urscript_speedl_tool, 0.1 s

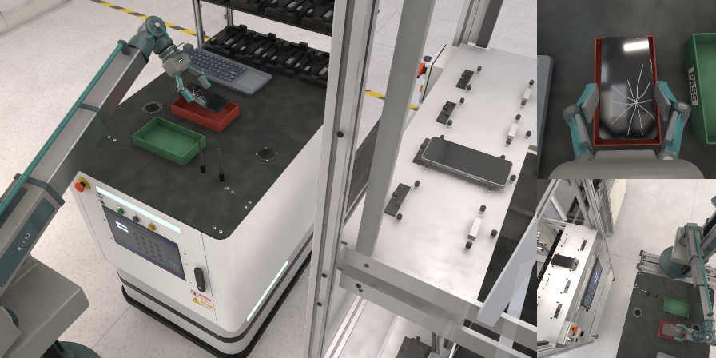R -227 874 1268, 58 73 -35, -52 0 -86, 74. Base. Camera 954, -1 71 71, 100 1 0

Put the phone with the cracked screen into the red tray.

speedl(in_tool([-0.047, -0.009, 0.033, 0.05, -0.12, 0.05]), a=5)
rq_move(96)
set_base([0.000, 0.000, 0.00])
